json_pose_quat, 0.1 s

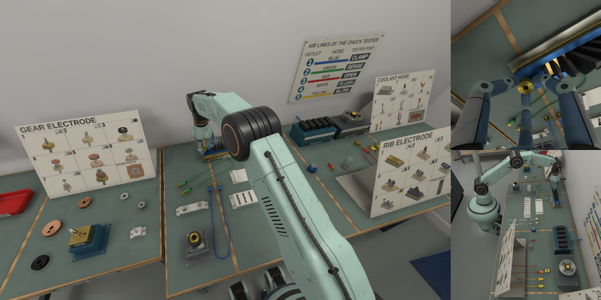R 630 97 62, 1 0 -100, -88 -48 0, 26, tips 0 -21 146, 18 10 147, -18 10 146. Base. Camera 51 185 650, 66 -22 -72, -32 -95 0
{"arm": {"position": [0.630, 0.097, 0.062], "rotation": [0.000, 0.861, -0.508, 0.004], "gripper": 0.026, "thumb": [0.000, -0.021, 0.146], "index": [0.018, 0.010, 0.147], "middle": [-0.018, 0.010, 0.146]}, "base": [0.000, 0.000, 0.000]}

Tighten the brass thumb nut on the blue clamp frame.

{"arm": {"rotation": [0.004, 0.955, -0.297, 0.005], "gripper": 0.032, "thumb": [0.000, -0.024, 0.146], "index": [0.020, 0.012, 0.146], "middle": [-0.020, 0.012, 0.146]}}
